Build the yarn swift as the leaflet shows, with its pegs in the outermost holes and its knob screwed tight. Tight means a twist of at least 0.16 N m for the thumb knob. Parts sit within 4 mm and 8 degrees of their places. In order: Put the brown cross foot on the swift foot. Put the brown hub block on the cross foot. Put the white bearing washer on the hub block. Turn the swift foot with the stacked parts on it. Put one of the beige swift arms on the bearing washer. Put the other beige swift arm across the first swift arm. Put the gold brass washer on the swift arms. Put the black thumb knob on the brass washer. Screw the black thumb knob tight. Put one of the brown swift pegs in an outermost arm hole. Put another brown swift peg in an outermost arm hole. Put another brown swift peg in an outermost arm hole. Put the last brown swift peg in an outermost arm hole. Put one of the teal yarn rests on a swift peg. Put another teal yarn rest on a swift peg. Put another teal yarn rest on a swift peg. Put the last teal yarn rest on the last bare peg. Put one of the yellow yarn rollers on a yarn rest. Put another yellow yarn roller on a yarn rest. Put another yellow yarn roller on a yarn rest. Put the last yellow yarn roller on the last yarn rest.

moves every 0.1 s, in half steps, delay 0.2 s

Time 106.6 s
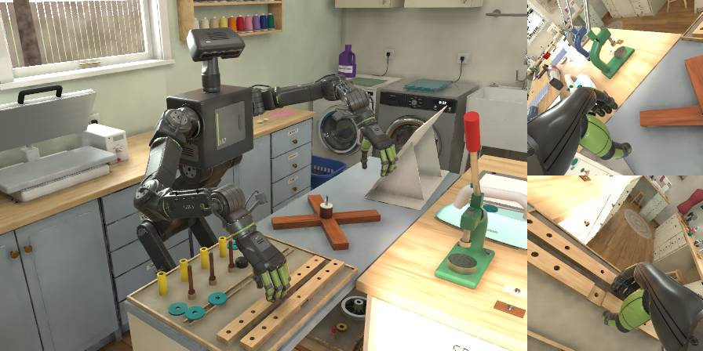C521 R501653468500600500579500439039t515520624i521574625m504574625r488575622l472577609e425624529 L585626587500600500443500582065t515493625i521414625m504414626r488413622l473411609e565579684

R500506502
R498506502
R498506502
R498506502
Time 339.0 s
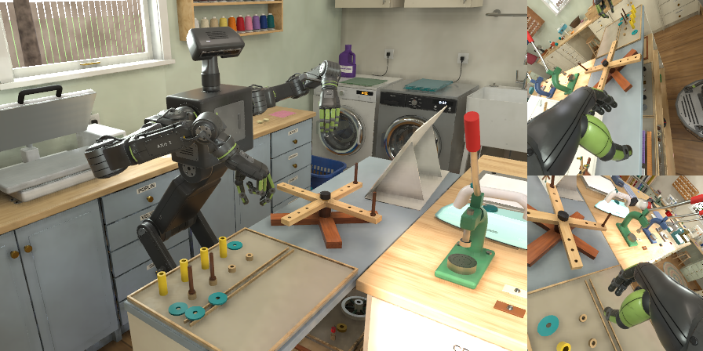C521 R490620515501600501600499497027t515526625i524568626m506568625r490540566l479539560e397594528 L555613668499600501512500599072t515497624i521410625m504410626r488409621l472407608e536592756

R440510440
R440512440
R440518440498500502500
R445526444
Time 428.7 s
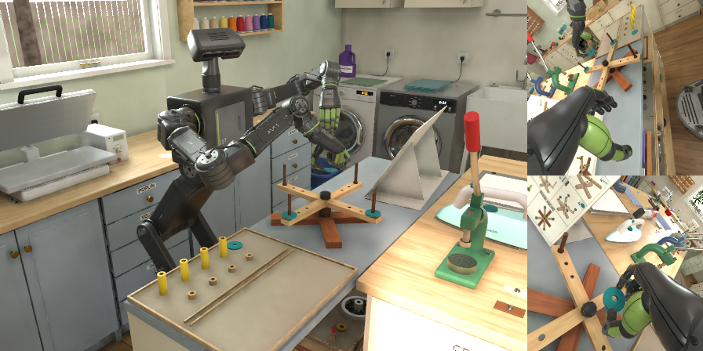C521 R549622572499600500599501484023t517520606i517573608m506545564r490542558l478541552e468605536 L555613668499600501512500599072t515497624i521410625m504410626r488409621l472407608e536592756

R550504561
R547508558
R543510554e541490544
R533508546
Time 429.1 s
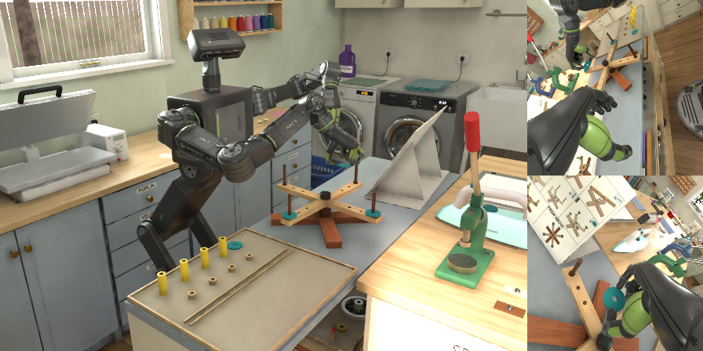C521 R562623585499600500599501484023t517520606i517573608m506545564r490542558l478541552e481604546 L555613668499600501512500599072t515497624i521410625m504410626r488409621l472407608e536592756

R525506533
R515506522
R506502513
R501498506
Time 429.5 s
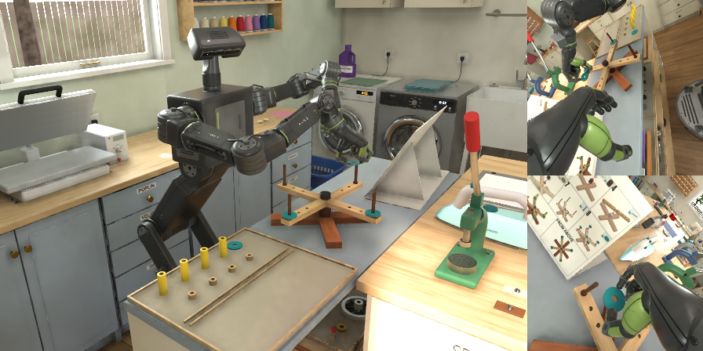C521 R570626595499600500599501484023t517520606i517573608m506545564r490542558l478541552e488602555 L555613668499600501512500599072t515497624i521410625m504410626r488409621l472407608e536592756

hold
hold
hold
hold
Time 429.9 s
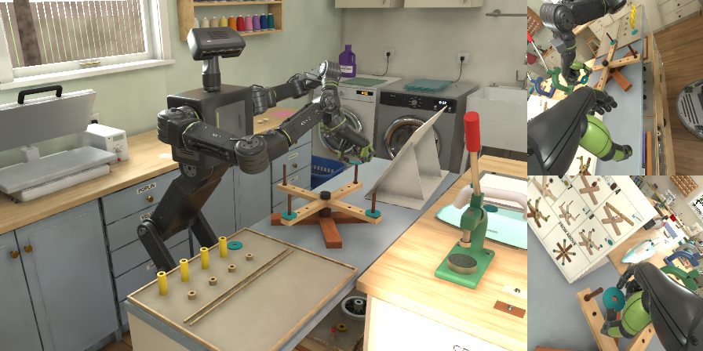C521 R572626597500600500599500484023t517520606i517573608m506545564r490542558l478541552e490602556 L555613668499600500512500599072t515497624i521410625m504410626r488409621l472407608e536592756

hold
R495498497
hold
hold
R496498499
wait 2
R499498504504500499500t501503499i500496499
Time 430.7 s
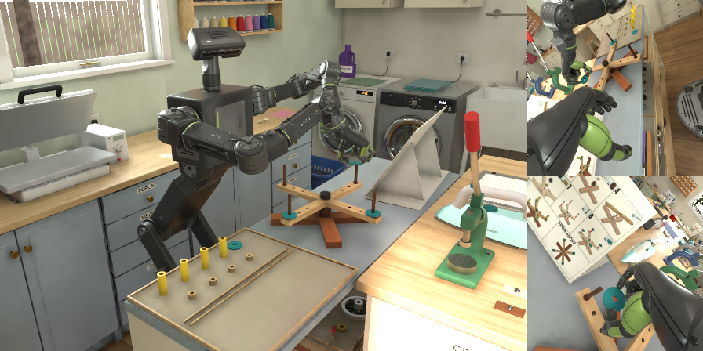C521 R571626597500600500599500484023t517520606i517573608m506545564r490542558l478541552e489603556 L555613668499600500512500599072t515497624i521410625m504410626r488409621l472407608e536592756

R501500508506500499500
R501500508506500499500
R501498508508500499500
R502498510508500499500
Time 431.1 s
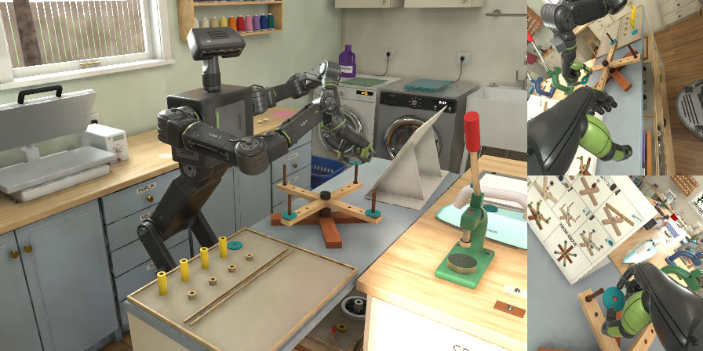C521 R572626598500600503599500484023t518520606i517573608m506545564r490542558l478541552e489603556 L555613668499600500512500599072t515497624i521410625m504410626r488409621l472407608e536592756

R502498510508500499500
R501498508508500497500
R501498508508500497500
R501498508506500499500
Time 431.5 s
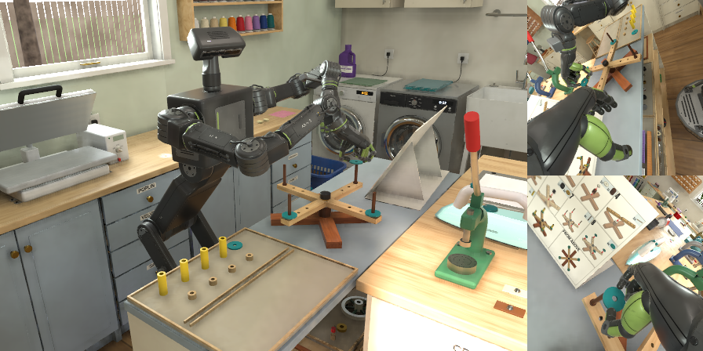C521 R573626600501600509599501483023t518520606i517573608m506545564r490542558l478541552e490604557 L555613668499600500512500599072t515497624i521410625m504410626r488409621l472407608e536592756

R502498510506500499500
R502500510508500499500
R501500508508500499500
R501500506506500497500
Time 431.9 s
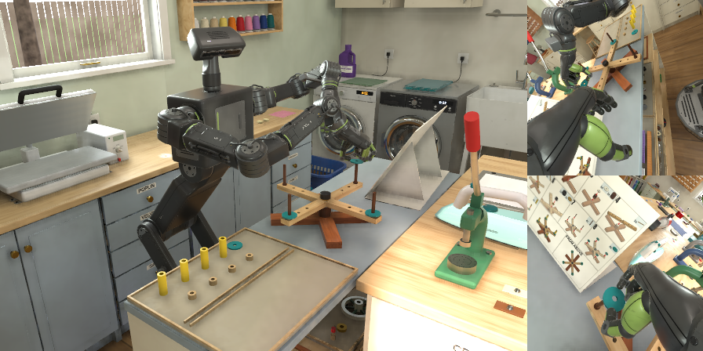C521 R574627603502599514599500484023t518520606i517573608m506545564r490542558l478541552e490606558 L555613668499600500512500599072t515497624i521410625m504410626r488409621l472407608e536592756

R498502502
R496502499
R496502499
R498502500
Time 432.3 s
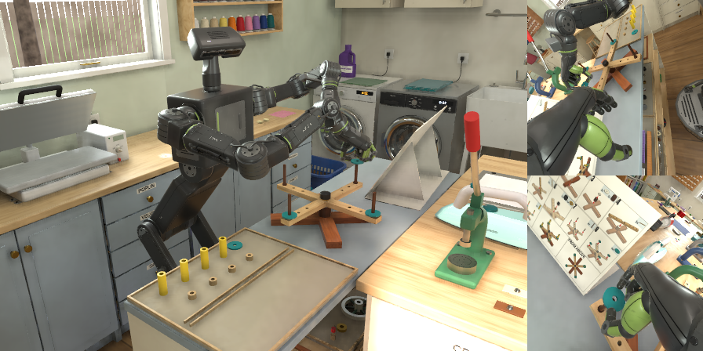C521 R574627604503599517599500484023t518520606i517573608m506545564r490542558l478541552e490607558 L555613668499600500512500599072t515497624i521410625m504410626r488409621l472407608e536592756

hold
hold
Rt499503499
hold
R494498501
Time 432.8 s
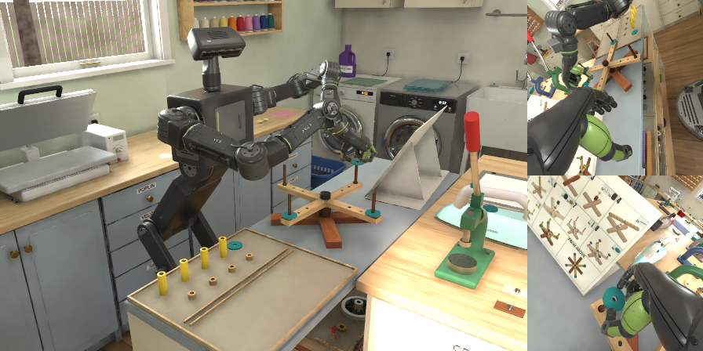C521 R575628604503599517599500484023t518520606i517573608m506545564r490542558l478541552e490608558 L555613668499600500512500599072t515497624i521410625m504410626r488409621l472407608e536592756

hold
R496500499
R496500499
R496500501
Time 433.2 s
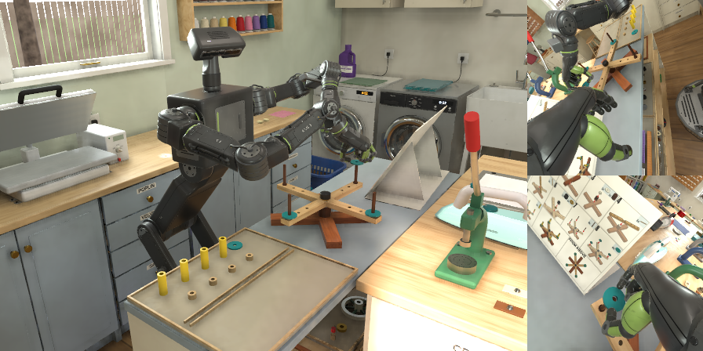C521 R574628604503599517599500484023t517520606i516573608m506545564r490542558l478541552e490608558 L555613668499600500512500599072t515497624i521410625m504410626r488409621l472407608e536592756

R498502500
R498502500
hold
R496500499
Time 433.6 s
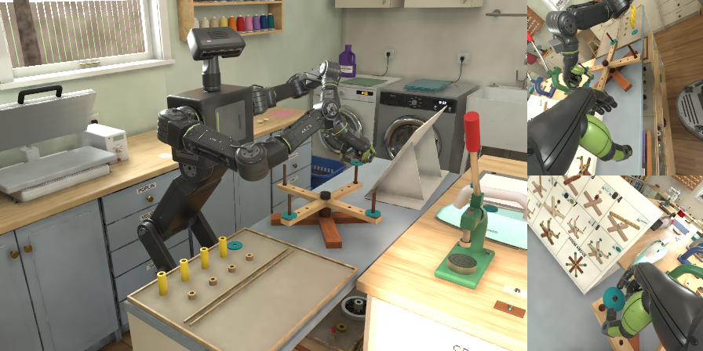C521 R574629604503599517599500484023t517520606i516573608m506545564r490542558l478541552e489608558 L555613668499600500512500599072t515497624i521410625m504410626r488409621l472407608e536592756

R496502499
R496502501
R498502500
R498502500
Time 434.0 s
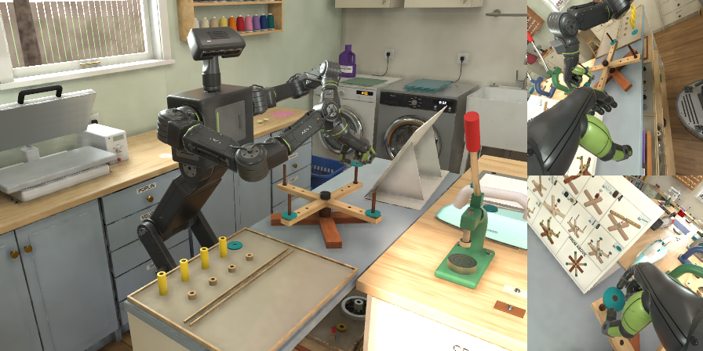C521 R574630604503599517599500484023t517520606i516573608m506545564r490542558l478541552e489609558 L555613668499600500512500599072t515497624i521410625m504410626r488409621l472407608e536592756

R498504498
R496506499500500500500
R496508499
R498508500
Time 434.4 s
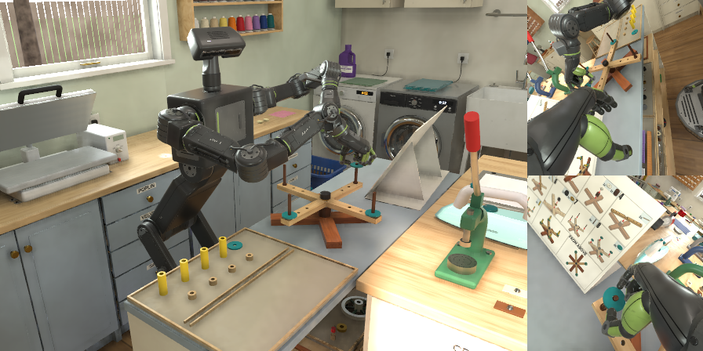C521 R574631604503599517599500484023t517520606i516573608m506545564r490542558l478541552e489610558 L555613668499600500512500599072t515497624i521410625m504410626r488409621l472407608e536592756

R498508500
R496508501
R496510501
R498510498
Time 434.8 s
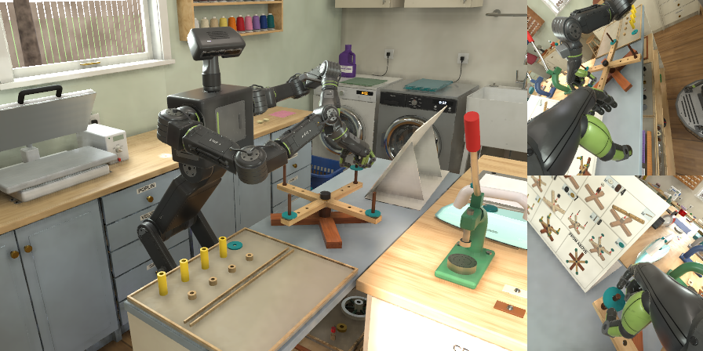C521 R574633604503599517599500484023t517520606i516573608m506545564r490542558l478541552e489611558 L555613668499600500512500599072t515497624i521410625m504410626r488409621l472407608e536592756

R498508498
R498508498
R498508500
R496510499
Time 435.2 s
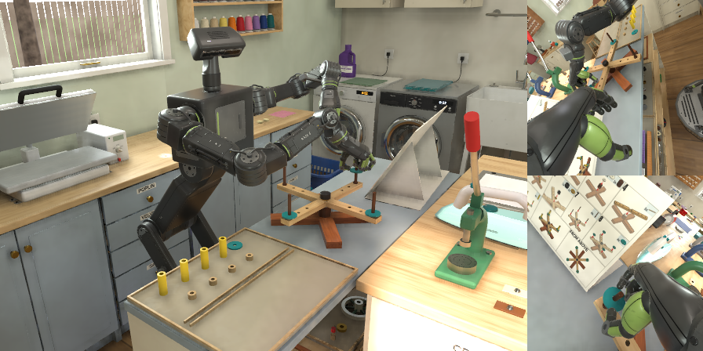C521 R574636604503599517599500484023t517520606i516573608m506545564r490542558l478541552e488612558 L555613668499600500512500599072t515497624i521410625m504410626r488409621l472407608e536592756

R496510499
R498508498t498503499
R498508500
R496510501
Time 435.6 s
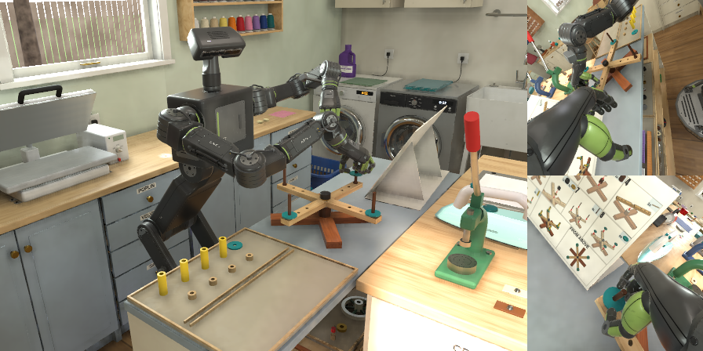C521 R574638604503599517599500484023t517520606i516573608m506545564r490542558l478541552e488614558 L555613668499600500512500599072t515497624i521410625m504410626r488409621l472407608e536592756

R496508501
R498508498
R498508498
R496510499
